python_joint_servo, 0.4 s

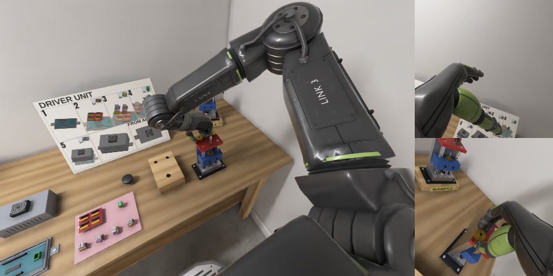R joints 118 22 -127 107 -94 98 -30, 466 -208 181, 4 -12 -99, 27 -96 13, 21, tips 15 29 125, 24 65 125, 7 65 125, -10 41 66, -21 39 59. L joints 104 56 -33 127 66 -94 106, 397 193 608, 65 -64 -41, -76 -54 -37, 96, tips 15 12 123, 21 -106 124, 4 -106 125, -13 -107 122, -28 -104 102. Torso joints 472. Base. Head -29 45. Camera 94 -38 583, 62 -34 -71, -48 -88 0
right.servo_j([2.066, 0.390, -2.220, 1.867, -1.632, 1.705, -0.525])
right.gripper.move(0.021)
right.move_thumb(0.015, 0.029, 0.125)
right.move_index(0.024, 0.065, 0.125)
right.move_middle(0.007, 0.065, 0.125)
right.move_ring(-0.010, 0.041, 0.066)
right.move_little(-0.021, 0.039, 0.059)
left.servo_j([1.820, 0.978, -0.581, 2.209, 1.156, -1.633, 1.846])
left.gripper.move(0.096)
left.move_thumb(0.015, 0.012, 0.123)
left.move_index(0.021, -0.106, 0.124)
left.move_middle(0.004, -0.106, 0.125)
left.move_ring(-0.013, -0.107, 0.122)
left.move_little(-0.028, -0.104, 0.102)
torso.move(0.472)
base.move(0.000, 0.000, 0.000)
head.move(-0.500, 0.787)

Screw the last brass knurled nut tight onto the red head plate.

right.servo_j([2.075, 0.413, -2.230, 1.925, -1.705, 1.663, -0.580])
right.gripper.move(0.003)
right.move_thumb(0.016, 0.047, 0.119)
right.move_index(0.022, 0.056, 0.123)
right.move_middle(0.006, 0.056, 0.122)
right.move_ring(-0.010, 0.041, 0.064)
right.move_little(-0.021, 0.039, 0.057)
left.servo_j([1.818, 0.978, -0.582, 2.208, 1.155, -1.632, 1.845])
